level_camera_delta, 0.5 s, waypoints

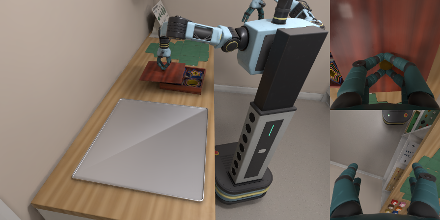R 627 428 1557, 0 100 0, -98 0 -20, 112, tips 19 -66 131, 19 66 131, -19 66 131, -19 -66 131. L -10 631 1237, -2 100 0, -98 -2 22, 0, tips 20 4 129, 19 -6 131, -19 -4 129, -19 8 130. Base. Camera 1589, 0 63 78, 100 0 0

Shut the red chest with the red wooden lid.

R500500500500500500500 L585499493500503500500t498483490i500530480m500523485r500474483 B500500500
